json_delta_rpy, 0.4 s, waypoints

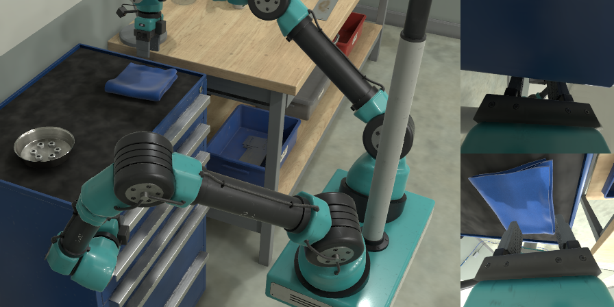R 767 -202 216, -3 19 -98, 15 -97 -19, 59. L 526 315 80, 37 -93 1, 0 1 100, 41. Camera -277 1285 1201, 36 -71 -60, -88 -47 2

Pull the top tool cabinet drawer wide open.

{"right": {"position": {"x": 0.0, "y": -0.2, "z": -0.1}}, "left": {"position": {"x": 3.8, "y": -9.9, "z": -0.6}, "rotation": {"roll": 0.0, "pitch": 0.1, "yaw": 0.1}}}
